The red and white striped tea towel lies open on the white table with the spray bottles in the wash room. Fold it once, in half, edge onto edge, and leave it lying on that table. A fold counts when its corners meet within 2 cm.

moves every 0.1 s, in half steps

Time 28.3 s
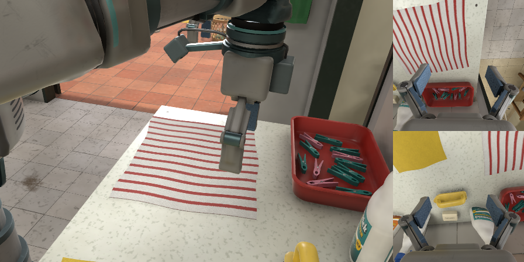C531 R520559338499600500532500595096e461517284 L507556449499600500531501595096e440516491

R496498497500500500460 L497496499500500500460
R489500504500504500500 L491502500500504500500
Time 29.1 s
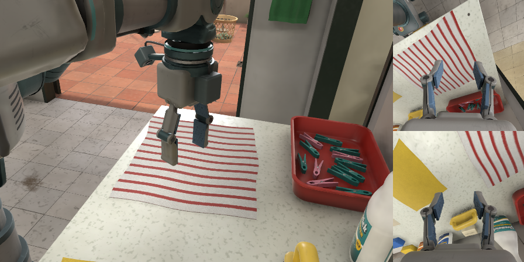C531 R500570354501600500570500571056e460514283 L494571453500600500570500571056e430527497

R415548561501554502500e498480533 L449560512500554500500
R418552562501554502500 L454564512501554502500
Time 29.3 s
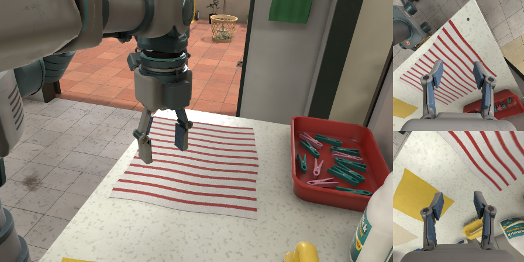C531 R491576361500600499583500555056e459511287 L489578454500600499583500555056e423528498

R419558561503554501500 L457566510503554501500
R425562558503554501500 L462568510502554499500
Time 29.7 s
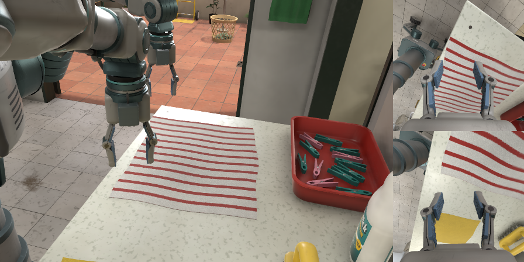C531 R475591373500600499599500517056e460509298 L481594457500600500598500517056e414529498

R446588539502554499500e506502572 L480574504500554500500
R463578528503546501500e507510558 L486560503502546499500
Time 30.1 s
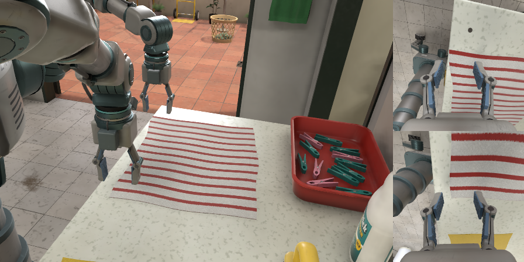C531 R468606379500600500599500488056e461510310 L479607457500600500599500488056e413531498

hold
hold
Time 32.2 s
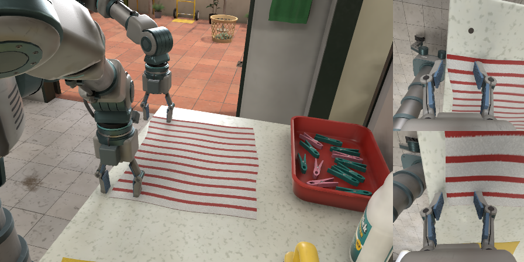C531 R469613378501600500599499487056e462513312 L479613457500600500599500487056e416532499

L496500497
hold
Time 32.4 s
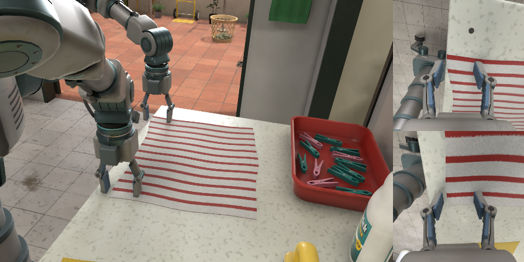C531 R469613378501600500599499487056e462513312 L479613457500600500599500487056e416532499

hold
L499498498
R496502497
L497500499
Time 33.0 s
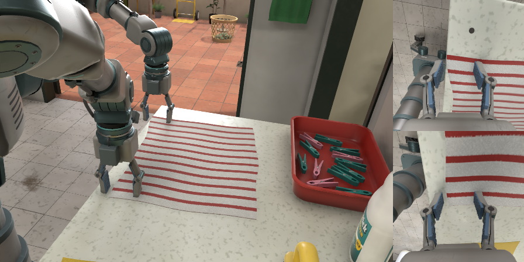C531 R469613378501600500599499487056e462513312 L479613457500600500599500487056e416531499

hold
R501502497 L502500499
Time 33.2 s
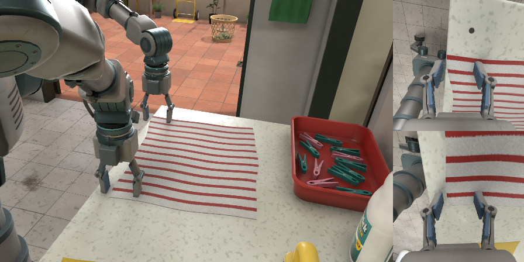C531 R469613378501600500599499487056e462513312 L479613457500600500599500487056e416531499

R505502497499500503488 L508500498500500500489
R510502497 L511500496
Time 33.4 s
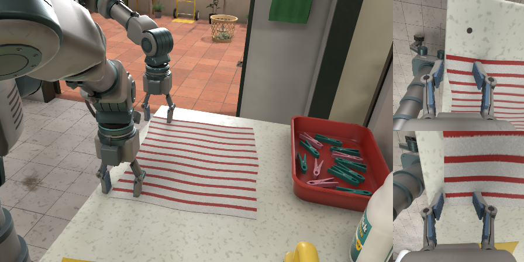C531 R470613378501600500599499487053e462513312 L480613456501600500599499487052e417532499

R511502496501500502477 L512500498501500502478
R509504495 L510502497501500502500
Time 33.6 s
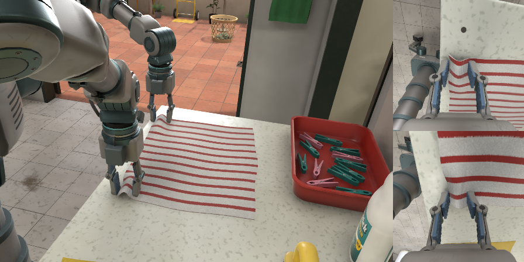C531 R472613378501600501599499487033e463514311 L482613456501600500599499487034e418532499

R505506497499500503490 L506504499501500502490
R507504496498500501490 L508504498501500502490
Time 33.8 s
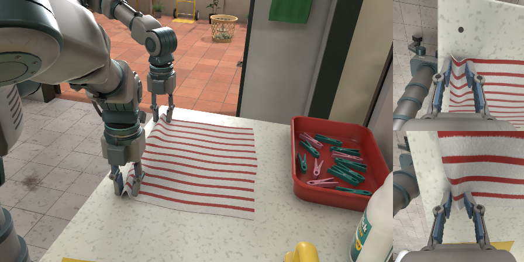C531 R473613377501600500599499487026e463514311 L483613456501600500599499487027e420533499

R507504496499500503490 L508504498501500502490
R510502497499500503490 L508504498501500502490
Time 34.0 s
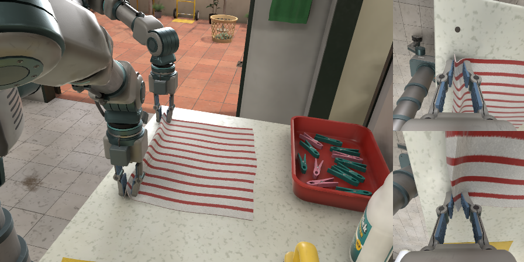C531 R474613377500600500599500487015e463515310 L484613456501600500599499487015e421533500

R508502498500500500491 L506502499499500503491
R505502497500500500492 L506502499499500503493
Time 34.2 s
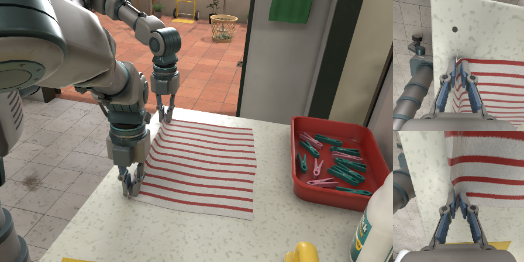C531 R475613377500600500599500487007e464515310 L485613456500600500599500487006e422534500

R503502498500500500495 L503502498501500502495
L502502499
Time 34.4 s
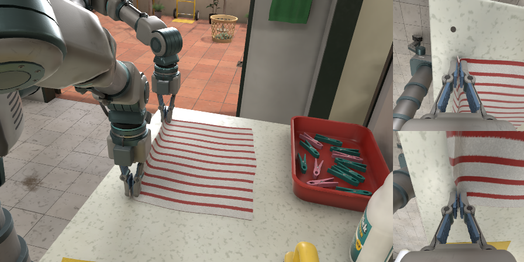C531 R475612377500600500599500487003e464515310 L486613456500600500599500487003e423534500

L502502499
hold
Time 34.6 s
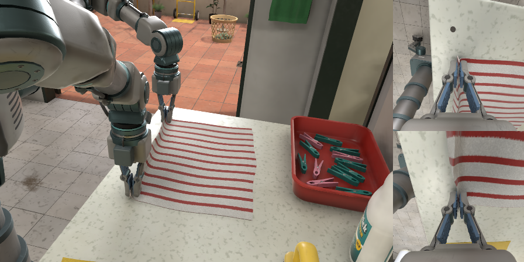C531 R475612377500600500599500487003e464515310 L486613456500600500599500487003e423534500

hold
R501502497 L500500500
R505498497 L504496500
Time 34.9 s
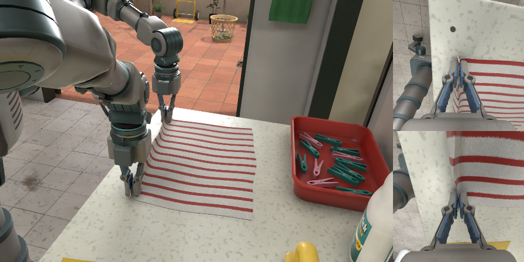C531 R475612377500600500599500487003e464515310 L486613456500600500599500487003e423534500

R511490496 L511488499
R522474495 L520472496
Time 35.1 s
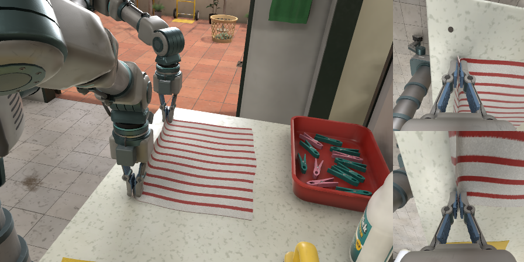C531 R476612377500600500599500487003e464516309 L487613456500600500599500487003e424535500

R530458492 L530458492
R543444490 L540446489
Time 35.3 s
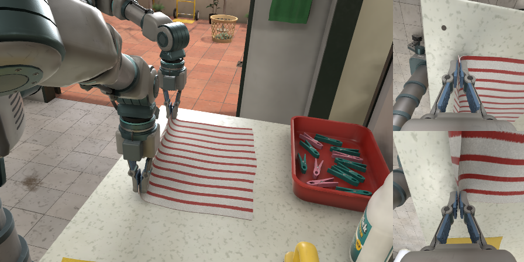C531 R480609377500600500599500487003e463515307 L490609455500600500599500487003e427536500

R556438490 L551438488
R567440488 L562440488
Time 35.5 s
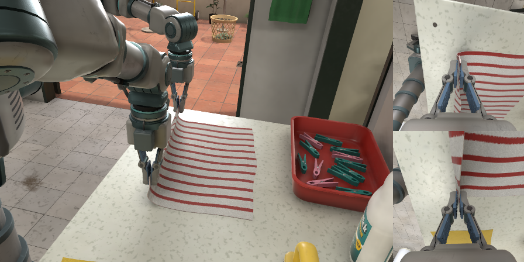C531 R487601375500600500599500487003e463514305 L496601454500600500599500487003e432538500

R573454487 L568452487
R579476486 L575474486
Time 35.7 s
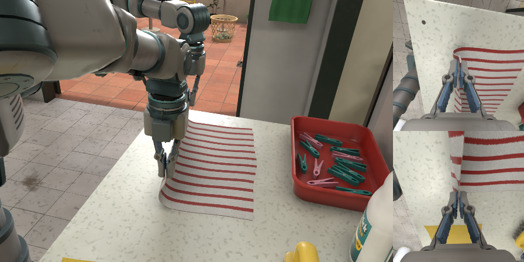C531 R495596374500600500599500487003e464515304 L504596453500600500599500487003e439542500

R581498485 L579498486
R579522486 L577522487
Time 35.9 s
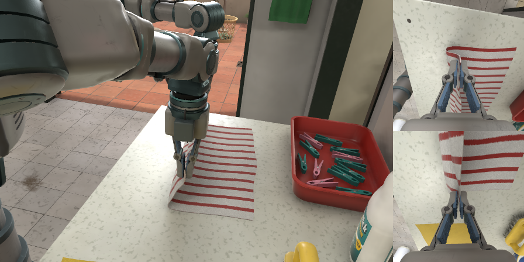C531 R504596372499600500599501487003e466519305 L513596451499600500599501487003e448547498

R573538487e518546529 L571538488
R558542489e516544528 L556542490
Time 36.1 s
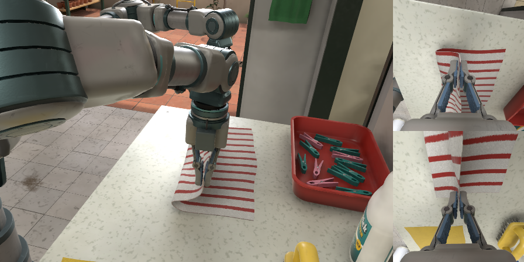C531 R513600371499600500599501487003e468524307 L521600450499600500599501487003e456553496

R542536493 L539536492
R524524494 L522524495
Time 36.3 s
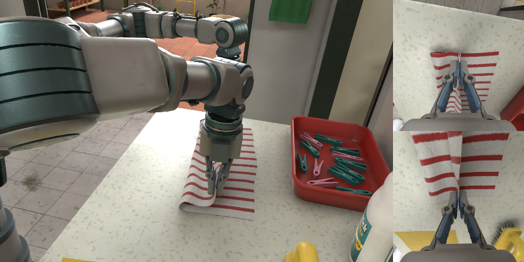C531 R518604370499600500599501487003e469528309 L526605449499600500599501487003e460556494

R511514496 L513514495
R503504496
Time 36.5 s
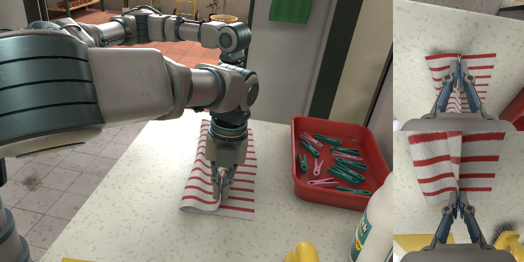C531 R520606370499600500599501487003e470530310 L528607449499600500599501487003e462557494

R499500498 L499498498
hold
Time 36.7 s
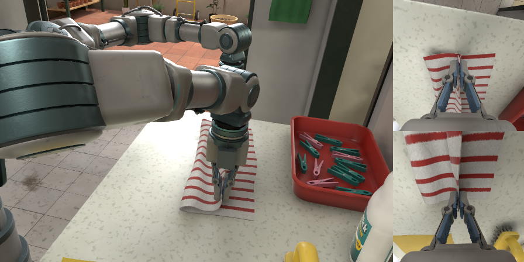C531 R520607370500600500599500487003e470530310 L528607449500600500599500487003e462557494

hold
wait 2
R495498498
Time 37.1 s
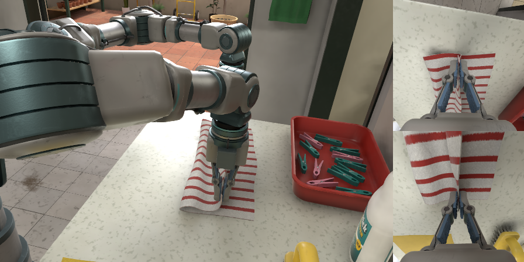C531 R520607370500600500599500487003e470530310 L528607449500600500599500487003e462557494

L496496500
R496496497
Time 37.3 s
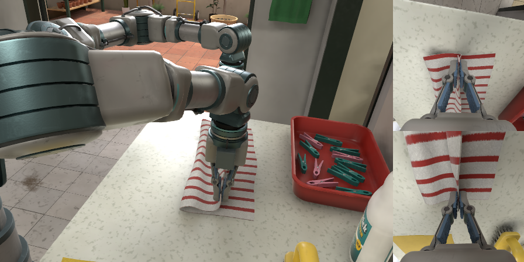C531 R520607370500600500599500487003e470530310 L528607449500600500599500487003e461557494

hold
hold
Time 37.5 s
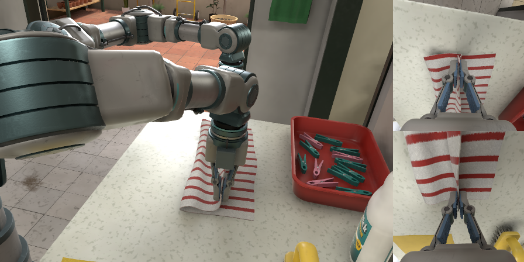C531 R520607370500600500599500487003e470530310 L528607449500600500599500487003e461557494

hold
R505500497 L505498497
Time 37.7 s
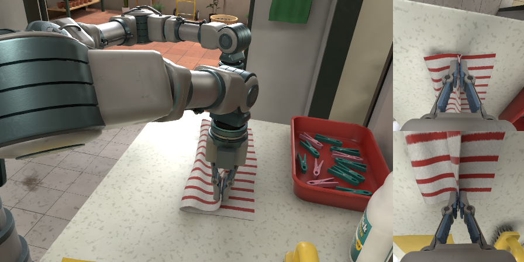C531 R520607370500600500599500487003e470530310 L528607449500600500599500487003e461557494

R515502494 L511500496
R518504495 L515504494
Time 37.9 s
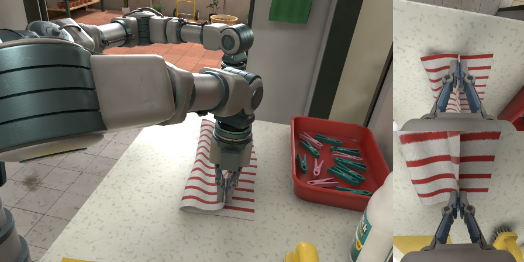C531 R522607369500600500599500487003e470532311 L530607448500600500599500486003e463558493

R516504496500500500522 L516504496500500500522
R511502496 L512502498
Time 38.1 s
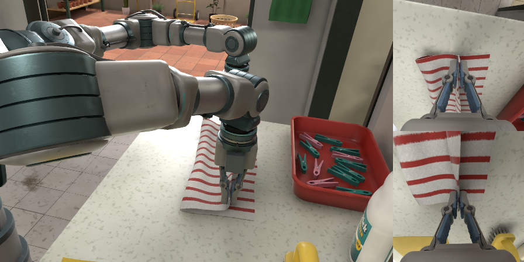C531 R524608369499600500599501487008e470533312 L532608448499600500599501487007e464559492

R509498495499500498540 L510498497499500498540
R507494496501500497536 L507494496499500498537
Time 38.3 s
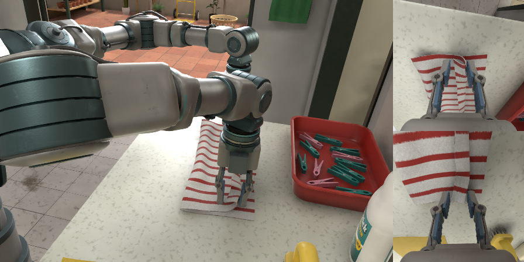C531 R526608369500600500599500487042e471534312 L533608448500600500599500487040e465560492

R505490497502500499524 L505490497502500499526
R501484497500500500500 L501484497
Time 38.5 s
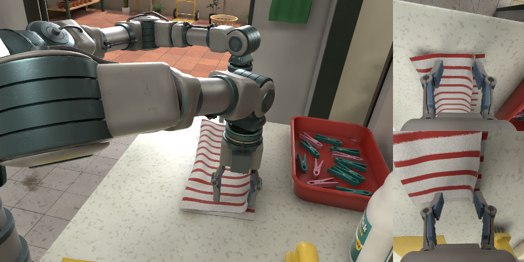C531 R527607369500600500599500487056e471534312 L534607448500600500599500487056e466561491

R497476499 L496474497500500500500
R493458499 L495458498
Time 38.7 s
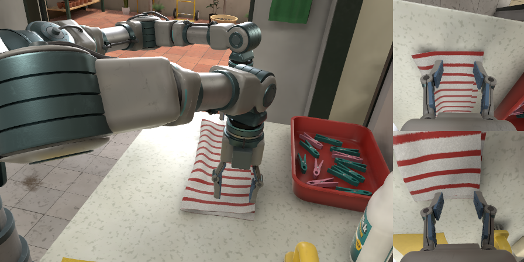C531 R527604369500600500599500487056e470533313 L534604448500600500599500487056e466560491

R488444500500500500504 L489442501500500500504
R477432499 L478430501
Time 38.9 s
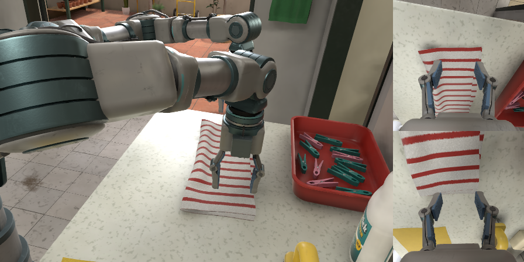C531 R525598369500600500599500487060e470530312 L533598448500600500599500487060e467560491

R463424502500500500520 L463424502500500500520
R444426506 L444426506
